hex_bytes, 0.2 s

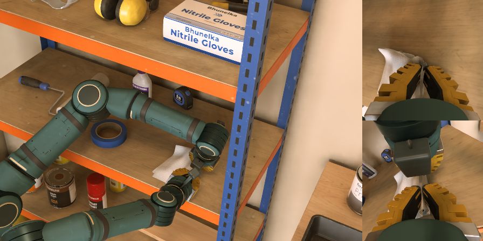R 62 1020 1005, 36 32 87, 83 31 -46, 2. L 102 1023 1076, -8 87 48, 82 33 -46, 2. Camera 2006, 3 63 78, 100 -4 0

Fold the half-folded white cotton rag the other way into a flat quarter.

86979A7D4792810713F9382C7A17A77088117B1FA7
